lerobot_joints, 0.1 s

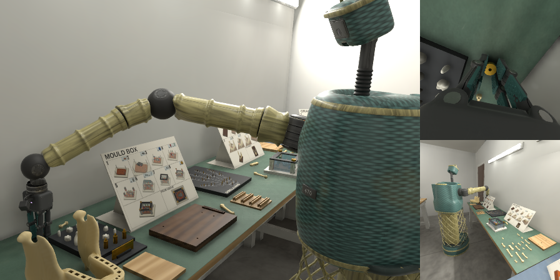R joints 103 38 44 60 -59 -64 -31, 928 -470 882, 0 0 -100, 67 -74 0, 20. Torso joints 687. Base. Camera 870 788 1487, -39 -89 -22, -92 40 4
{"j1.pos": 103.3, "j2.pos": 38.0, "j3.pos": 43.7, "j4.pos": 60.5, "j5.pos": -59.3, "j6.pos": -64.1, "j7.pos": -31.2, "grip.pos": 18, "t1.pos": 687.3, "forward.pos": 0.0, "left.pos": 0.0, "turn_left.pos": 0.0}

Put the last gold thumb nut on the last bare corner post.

{"j1.pos": 104.6, "j2.pos": 38.2, "j3.pos": 43.4, "j4.pos": 61.0, "j5.pos": -59.0, "j6.pos": -64.9, "j7.pos": -31.2, "grip.pos": 0, "t1.pos": 687.3, "forward.pos": 0.0, "left.pos": 0.0, "turn_left.pos": 0.0}
